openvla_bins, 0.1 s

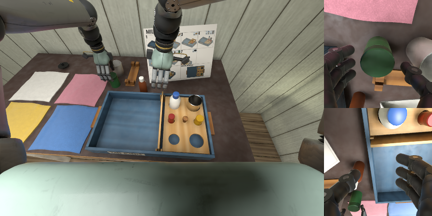R -10 -126 509, -11 52 84, -5 85 -53, 57, tips 0 -38 145, 23 37 147, 0 37 146, -23 37 146. L -307 -205 678, 0 53 85, 6 -85 53, 74, tips 0 47 145, 23 -45 147, 0 -45 147, -23 -45 147. Base. Head 0 58. Camera 1367, 0 -53 -85

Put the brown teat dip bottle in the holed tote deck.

116 119 134 129 126 129 125 128 127 128 128 130 128 128 130 128 128 130 128 128 129 130 128 128 128 150 128 128 128 128 128 128 128 128 128 128 128 128 128 128 128 128 128
